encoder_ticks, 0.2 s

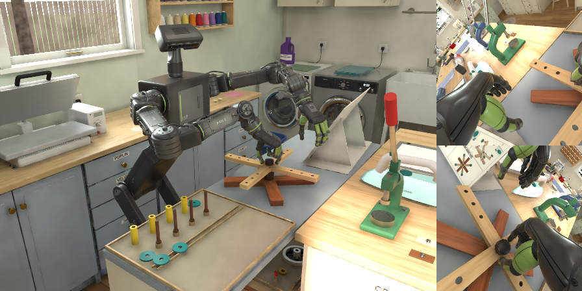R joints 81 35 -76 108 61 -73 43, 506 -52 97, 0 0 -100, 87 50 0, 23, tips 16 20 124, 15 74 125, 6 43 71, -9 40 63, -21 39 57. L joints 103 31 -96 85 78 -61 39, 601 92 154, 0 0 -100, -94 35 0, 65, tips 15 -7 125, 21 -86 125, 4 -86 126, -12 -87 122, -27 -89 109. Torso joints 400. Base. Camera 1088 -1209 663, -54 76 -36, 82 57 -2
2970,2442,1186,3271,2740,1214,2538,23,16,20,124,15,74,125,6,43,71,-9,40,63,-21,39,57,3218,2403,956,3018,2941,1350,2490,65,15,-7,125,21,-86,125,4,-86,126,-12,-87,122,-27,-89,109,400,0,0,2048

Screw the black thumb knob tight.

2970,2442,1186,3271,2740,1214,2538,27,15,16,125,15,77,126,6,43,73,-9,40,65,-21,39,59,3218,2403,956,3019,2941,1350,2490,59,15,-11,125,21,-81,125,4,-81,125,-12,-82,122,-27,-87,109,400,0,0,2048
